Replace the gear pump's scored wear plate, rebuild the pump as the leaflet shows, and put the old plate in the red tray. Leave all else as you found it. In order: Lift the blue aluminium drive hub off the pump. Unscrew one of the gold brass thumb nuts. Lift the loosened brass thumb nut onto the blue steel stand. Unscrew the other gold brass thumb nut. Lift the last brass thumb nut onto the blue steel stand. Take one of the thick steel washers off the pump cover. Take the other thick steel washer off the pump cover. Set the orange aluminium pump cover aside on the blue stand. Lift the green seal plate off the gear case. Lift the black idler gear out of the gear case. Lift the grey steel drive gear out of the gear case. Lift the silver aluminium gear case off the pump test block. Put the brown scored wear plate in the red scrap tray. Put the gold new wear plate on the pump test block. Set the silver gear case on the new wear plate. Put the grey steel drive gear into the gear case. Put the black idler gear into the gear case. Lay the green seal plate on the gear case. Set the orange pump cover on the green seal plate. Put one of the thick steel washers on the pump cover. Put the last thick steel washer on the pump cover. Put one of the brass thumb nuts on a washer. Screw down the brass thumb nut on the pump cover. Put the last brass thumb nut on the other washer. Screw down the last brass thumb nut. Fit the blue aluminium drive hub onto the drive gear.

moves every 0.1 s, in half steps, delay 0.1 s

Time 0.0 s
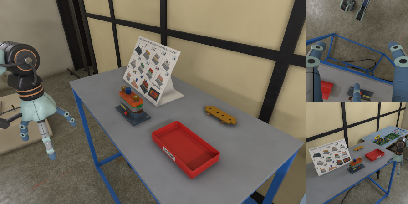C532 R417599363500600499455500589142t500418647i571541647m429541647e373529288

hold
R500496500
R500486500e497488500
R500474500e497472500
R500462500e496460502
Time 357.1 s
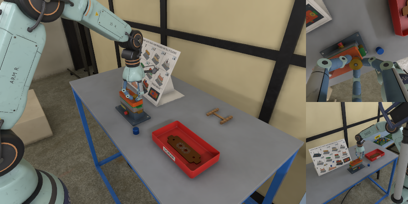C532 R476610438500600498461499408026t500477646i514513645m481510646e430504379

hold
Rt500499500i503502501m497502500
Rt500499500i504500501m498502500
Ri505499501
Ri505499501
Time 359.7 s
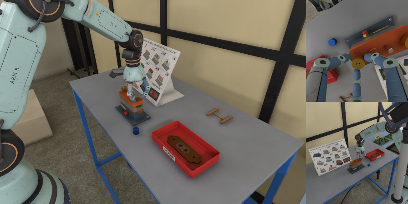C532 R476610438500600498515502599038t500473647i523514647m476513646e431504379

R500498500501382501500
R500500500499382501500
R500500500499380501500
R500500500500378500500
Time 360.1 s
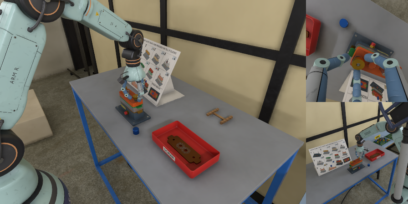C532 R476610438499600498433501574038t500473647i523514647m476513646e431505379

R500500500500380500500
R500500500500380500500
R500500500500380500500
R500498500499382501500
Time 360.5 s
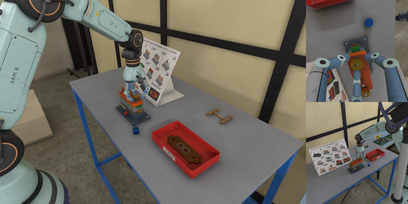C532 R476610439500600498400500493038t500473647i523514647m476513646e430504379

R500498500499388501500t500507500i495497500m504498501
R500500500501430501500t500512500i490494500m510495501
R500500500501474501500m510495500
R500500500500496500500t500501500i495497500m503499500
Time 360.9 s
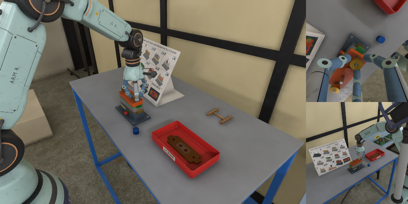C532 R476609439500600499424499435027t500479648i518511647m480511648e430504379

R499502499t500505498i498499499m505497498
Rt500509496i494496496m511494495
Rt500514494i489494493m515491492
Rt500514494i488493494m517491492
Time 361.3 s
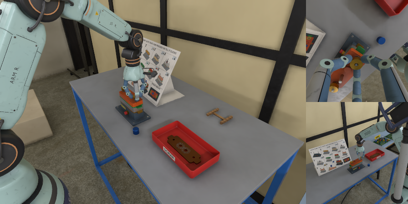C532 R476609439500600498425499434024t500480648i515509646m481511648e430504379

Rt500514494i488494494m517490492
hold
Rm516490492
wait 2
R499500499500550500500
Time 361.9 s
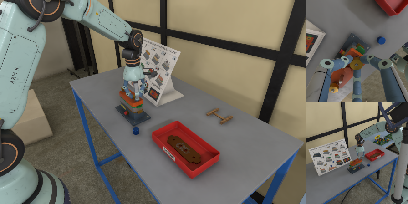C532 R476609439500600498424499434023t500480647i515508646m481511647e430504379

R499500499500600500500
R499500499499618499500i487495494m515488492
R500500500499620499500
R501500499500620500500
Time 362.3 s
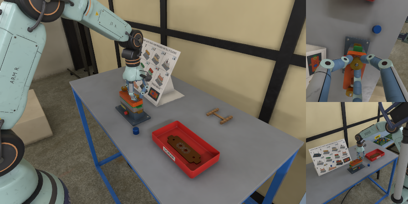C532 R475610439500600498400500498022t500481647i516508646m482512647e430504379

R501500499501618499500
R503500500500620497500i486495493m514486491
R503500500499620499500
R503500500500620500500
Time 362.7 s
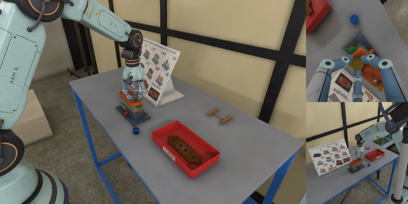C532 R475610439500600498436501577022t500482647i516509646m482512647e430504379

R503500500501620499500
R504500498500620497500
R504500498499620499500
R504500498500620500500i484495493m513485492
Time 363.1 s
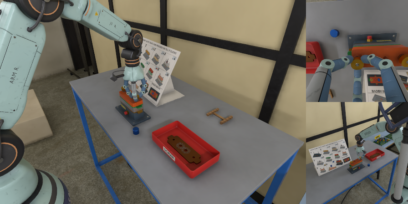C532 R475610439499600498520502598022t500482647i517509646m483512647e430504379

R506500497501620499500
R506500497500620497500
R506500497499620499500
R504500496499618499500i483497492m512486492
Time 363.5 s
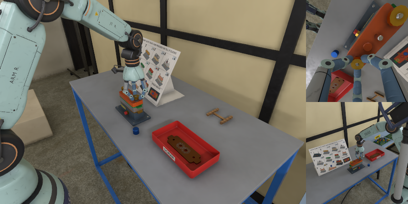C532 R475610439499600499584501555022t500482647i517508646m483511647e430504379

R506500494500620497500
R504500493500620497500
R504500493500620500500
R501500493500622500500
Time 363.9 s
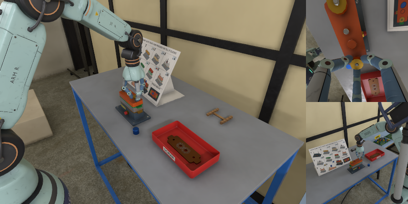C532 R475610439500600499591500459022t500481647i516508646m482510647e430504379

R501500493499620499500
R500500494499620499500
R500500494499620499500i484498494m513489493
R500500494499620499500
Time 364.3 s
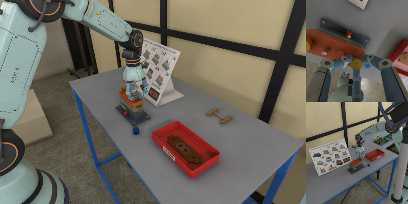C532 R476610439500600499525499403022t500480647i515508646m481509647e431504379

R498500496499612499500t500511496i489498496m510492495
R498500496499570499500t500504498i497499498m504497498
R497500497500524500500t500499500i502500500m500501500
R497500497500504500500t500497500i504502500m498502500
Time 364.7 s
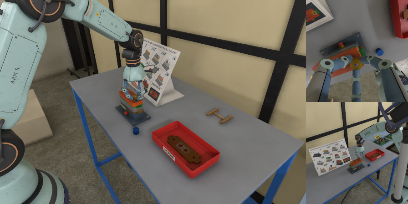C532 R476610439500600498462498408024t500479648i515508646m480509647e430504379

Rt500495500i504503500m496502500
Rt500494499i506505500m495504499
Ri505503500m498503499
Rt500498499
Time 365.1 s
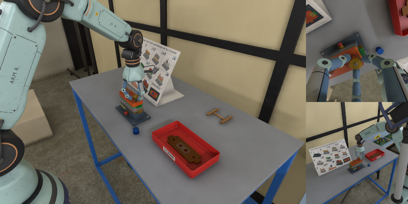C532 R476610438500600498461498408033t500474647i520511646m477512647e430504379

Rt500501500
Ri501501501
Rt500501500
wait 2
R500500500500450500500
R500500500500400500500
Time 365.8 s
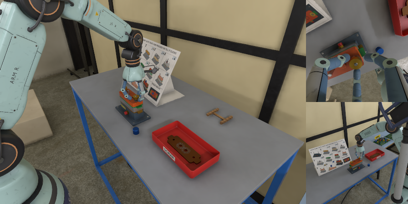C532 R476610439500600498466498406038t500473647i524514647m476513646e430504379

R500500500499382501500
R500500500499382501500
R500500500501380501500
R500500500501380501500
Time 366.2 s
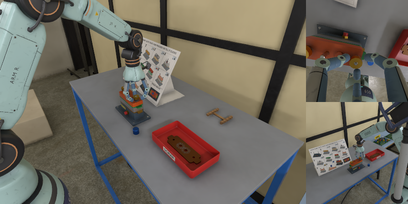C532 R476610439500600498540498408038t500473647i524514647m477514646e430504379

R500500500499380501500
R501500501499380501500
R500500500500380503500
R501500499501380501500
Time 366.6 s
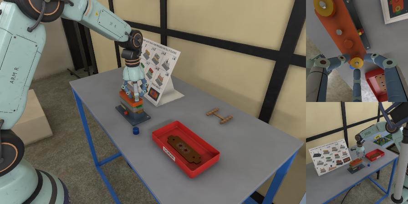C532 R476610439500600499599500485038t500473647i524514647m477514646e430504379

R501500499500380500500
R500500500500380500500
R499500501499380501500
R500500500499380501500
